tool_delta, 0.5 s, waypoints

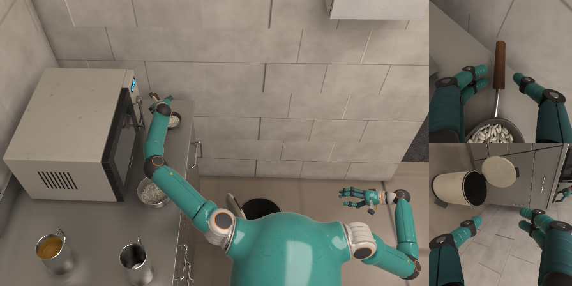R 549 1604 943, -87 43 24, -42 -90 10, 59, tips 0 -39 146, 12 38 147, -12 38 147. L -291 1383 1350, -18 59 79, 82 -35 45, 40, tips 0 29 146, 12 -28 147, -12 -28 147. Camera 2309, -2 78 62, 100 3 0

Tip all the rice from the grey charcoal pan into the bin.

R500500500501501499501t500500500i500500500m500500500 L497499505500500500498t500498500i500503500m500503500
